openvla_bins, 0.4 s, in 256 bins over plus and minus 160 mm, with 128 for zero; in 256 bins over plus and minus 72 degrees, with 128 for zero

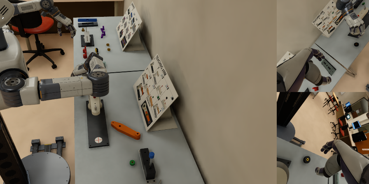R -356 -73 1556, -3 54 84, -100 -10 2, 56, tips 15 11 124, 24 82 125, 7 82 125, -10 40 66, -21 40 59. L -474 -378 1642, -6 76 65, -99 -14 8, 65, tips 15 -7 125, 24 -87 126, 7 -87 126, -10 -41 66, -22 -39 60. Base. Camera 1119, 6 -76 -65

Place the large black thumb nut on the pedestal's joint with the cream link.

118 147 159 108 112 114 149 128 128 128 128 128 128 128 128 128 128 128 128 128 128 128 128 128 128 128 128 128 171 128 128 128 128 128 128 128 128 128 128 128 128 128 128 128 128 128 128
